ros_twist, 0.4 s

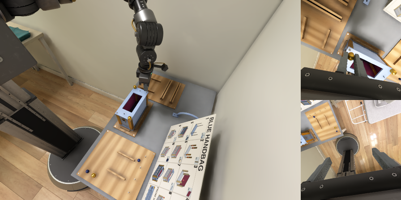R 336 -153 516, 0 0 -100, 0 -100 0, 110. L 417 449 182, 1 -1 -100, 37 -93 1, 17. Camera 676 56 735, -29 50 -82, 85 53 2

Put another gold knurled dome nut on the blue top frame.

right_twist: {linear: {x: 0.000, y: 0.000, z: 0.000}, angular: {x: 0.00, y: 0.00, z: 0.00}}
right_gripper: {position: 0.110}
left_twist: {linear: {x: 0.000, y: 0.004, z: 0.000}, angular: {x: 0.00, y: 0.02, z: 0.02}}
left_gripper: {position: 0.000}
